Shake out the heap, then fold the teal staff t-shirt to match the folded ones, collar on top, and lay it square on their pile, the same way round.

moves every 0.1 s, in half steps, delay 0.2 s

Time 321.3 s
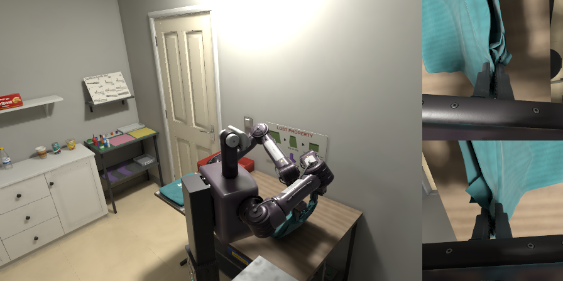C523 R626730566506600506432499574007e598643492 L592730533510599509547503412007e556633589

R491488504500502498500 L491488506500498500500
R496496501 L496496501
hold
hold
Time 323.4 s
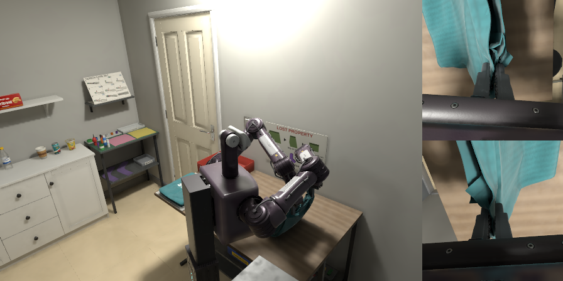C523 R622724569506600505433501575007e594639495 L589723537510599509548504412007e550627592

R483450514498504500500e470474523 L475452518498502502500e452458512
R482448512498506500500e462470524 L473448518497504503500e456472522
R482446510498506502500e464476524 L474446520497506505500
R483446508499510504500e466480522 L472448522497508505500
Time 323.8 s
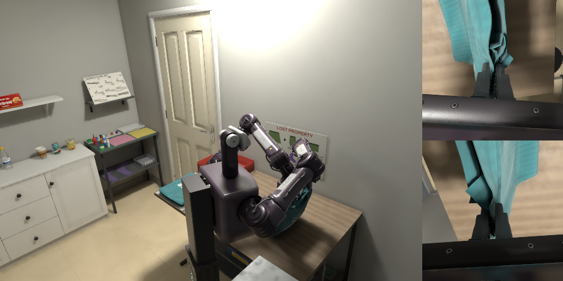C523 R619713572505600504435500576007e588633498 L584713541508599508547503412007e540620597

R484448501499516504500e465478518 L468448523497512505500e446478524
R487450495498520502500e468476511 L464448524497516507500e436472518
R485450489498524502500 L462450522497520507500e441480521
R486456484498524502500 L463458520497520505500e452492523
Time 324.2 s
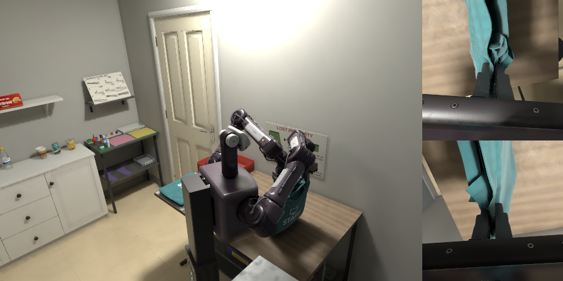C523 R616702574503600503443499582007e581627501 L578702546505600505539502408007e527615602

R490466484498524502500e494504509 L469466519497520505500
R492472481498524502500e502508510 L475472518497520505500
R493476479497522503500e495498503 L477478517497520505500
R493478477497522503500e487488497 L477480515497520503500
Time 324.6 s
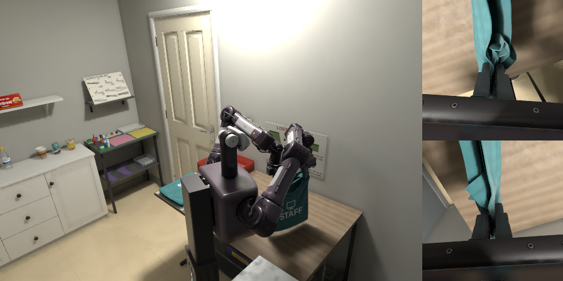C523 R613693571502600501459499591007e579626501 L571693552503600502524501403007e517614607

R489480476498522500500e491484494 L478478513497518503500
R487480476498522498500e490484492 L478480511498518502500
R488482474498524500500e490482492 L482482510498520500500
R490486473496524501500e488484490 L482484512498520500500
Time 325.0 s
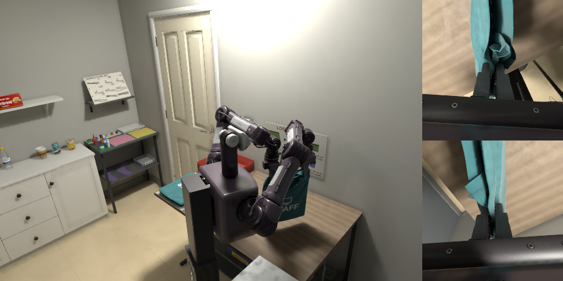C523 R612688567501600499475501597007e577622499 L566689556501600499510499400007e510614611

R490486473496522499500e488484490 L484486512498520500500
R488488474498522498500e491482486 L484488512496520501500
R486490474498522500500e490484484 L484488512496520501500
R484490473498524500500e493486485 L486490511498522500500
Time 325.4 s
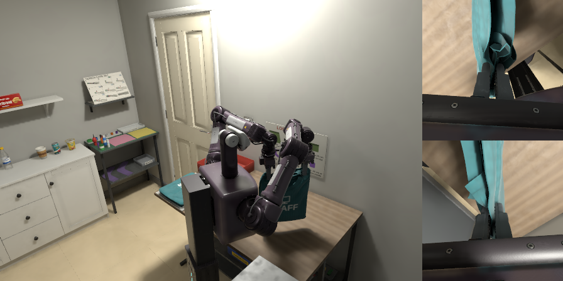C523 R610685562501600497493503600007e575618495 L563686559500600497494497400007e505615613

R484492473498524500500e494486483 L486492509498522500500
R484492473498522500500e494486483 L486494509498520500500
R482494473498522500500e494486483 L486494509498520500500
R480494472498524500500e494484481 L486494509498520500500
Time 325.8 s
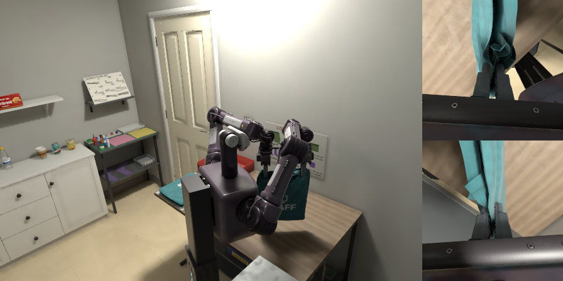C523 R607684557499600495510505599007e574614490 L560684562499600494478494403007e500617615

R478494472496524501500e493486479 L488494509500520502500
R478494472498522500500e493486479 L487494507500520502500
R478496472498522500500e493488477 L489496506498520500500
R477496470498522500500e493488477 L489496506498520500500
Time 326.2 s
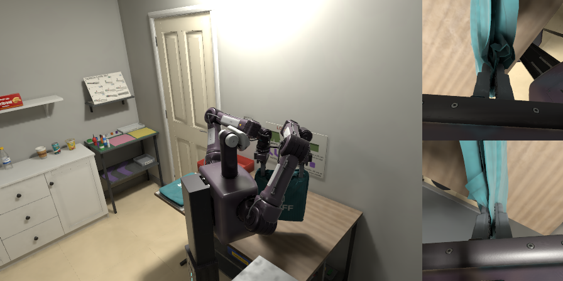C523 R602682552498600493528507596007e572610484 L557683565498600493463493407007e497617616

R475496470498522500500e493488477 L489496506498522502500
R474496473498524502500e493490477 L489496504498522502500
R473496471498524502500e495490477 L491496504498520502500
R473496471498522500500 L491496504498520502500
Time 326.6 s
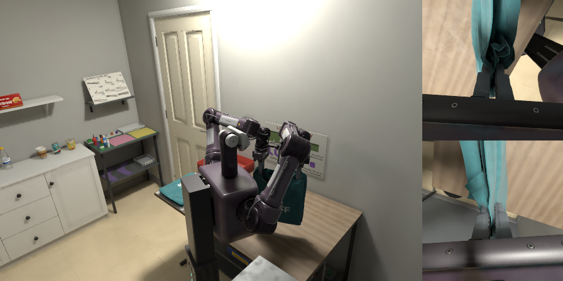C523 R597682546496600492544509589007e571607477 L555682567496600492449491415007e495618617

R472496473498522500500 L493496504498520500500
R472498473498524502500e503496477 L493496504498520500500
R470498474498524502500e497494474 L493498504500522502500
R470498474498522500500e503498475 L492498502500522502500
